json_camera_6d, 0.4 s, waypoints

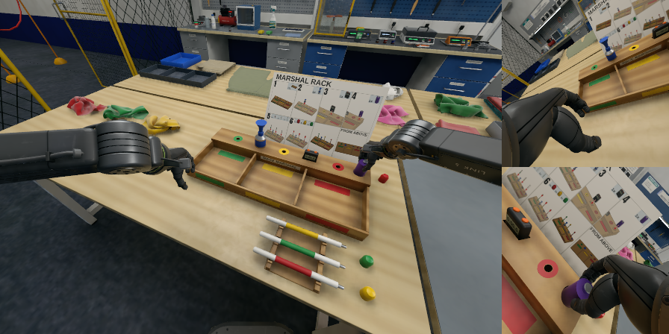R 378 -8 613, 0 70 71, 22 -69 69, 29, tips 14 18 104, 19 59 105, 5 59 105, -9 36 47, -18 35 43. L -163 26 470, 9 70 71, 0 71 -70, 42, tips 13 -12 105, 20 -67 105, 5 -67 106, -8 -34 56, -18 -33 50. Base. Head 0 45. Camera 524, 0 -71 -71
{"right": {"position": [0.378, -0.008, 0.613], "rotation": [-0.976, -0.154, 0.154, 0.217, -0.695, 0.686], "gripper": 0.029, "thumb": [0.014, 0.018, 0.104], "index": [0.019, 0.059, 0.105], "middle": [0.005, 0.059, 0.105], "ring": [-0.009, 0.036, 0.047], "little": [-0.018, 0.035, 0.043]}, "left": {"position": [-0.163, 0.026, 0.470], "rotation": [0.996, -0.065, -0.060, 0.004, 0.712, -0.702], "gripper": 0.042, "thumb": [0.013, -0.012, 0.105], "index": [0.020, -0.067, 0.105], "middle": [0.005, -0.067, 0.106], "ring": [-0.008, -0.034, 0.056], "little": [-0.018, -0.033, 0.050]}, "base": [0.000, 0.000, 0.000], "head": [-0.001, 0.786]}

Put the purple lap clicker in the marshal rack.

{"right": {"position": [0.377, 0.001, 0.621], "rotation": [-0.976, -0.154, 0.153, 0.217, -0.695, 0.685], "gripper": 0.014, "thumb": [0.015, 0.042, 0.097], "index": [0.018, 0.046, 0.102], "middle": [0.005, 0.047, 0.101], "ring": [-0.009, 0.036, 0.047], "little": [-0.018, 0.035, 0.043]}, "left": {"position": [-0.163, 0.026, 0.470], "rotation": [0.996, -0.065, -0.060, 0.004, 0.712, -0.702], "gripper": 0.043, "thumb": [0.013, -0.012, 0.105], "index": [0.020, -0.067, 0.105], "middle": [0.005, -0.067, 0.106], "ring": [-0.008, -0.033, 0.055], "little": [-0.018, -0.033, 0.050]}, "base": [0.000, 0.000, 0.000], "head": [0.000, 0.785]}
